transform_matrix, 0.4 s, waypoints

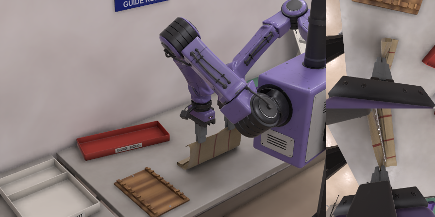R 375 -43 925, 0 0 -100, 99 -14 0, 6. L 392 99 924, 0 0 -100, 99 -14 0, 2. Base. Camera -582 1209 1815, 64 -61 -46, -70 -72 -2
right matrix: 0.141 0.990 0.000 0.375 0.990 -0.141 0.002 -0.043 0.002 0.000 -1.000 0.925; gripper: 0.006
left matrix: 0.140 0.990 0.002 0.392 0.990 -0.140 -0.003 0.099 -0.003 0.002 -1.000 0.924; gripper: 0.002
base: 0.000 0.000 0.000

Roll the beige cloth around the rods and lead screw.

right matrix: 0.142 0.990 0.000 0.410 0.990 -0.142 0.002 -0.047 0.002 0.000 -1.000 0.931; gripper: 0.005
left matrix: 0.139 0.990 0.001 0.427 0.990 -0.139 -0.003 0.094 -0.003 0.002 -1.000 0.928; gripper: 0.004
